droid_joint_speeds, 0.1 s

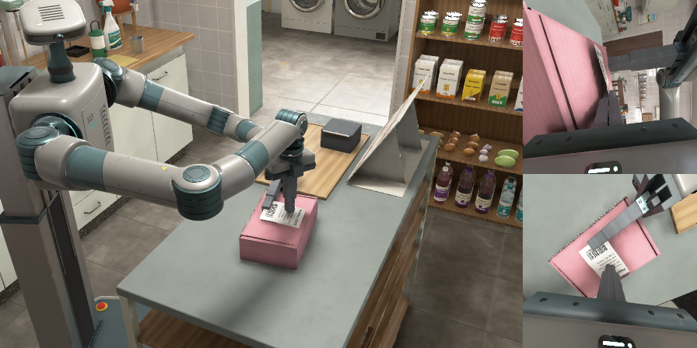R joints 89 24 -84 85 -92 95 -61, 674 -109 114, 0 0 -100, 86 52 0, 0. L joints 56 24 -62 79 -48 60 12, 610 -83 95, -24 -95 -19, -5 -18 98, 0. Torso joints 715. Base. Camera 682 -1358 992, -6 85 -52, 100 6 -1

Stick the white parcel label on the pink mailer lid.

[0.00, 0.00, 0.00, 0.00, 0.00, 0.00, 0.00, 1.00, 0.00, 0.00, 0.00, 0.00, 0.00, 0.00, 0.00, 1.00, 0.000, 0.000, 0.000, 0.00]
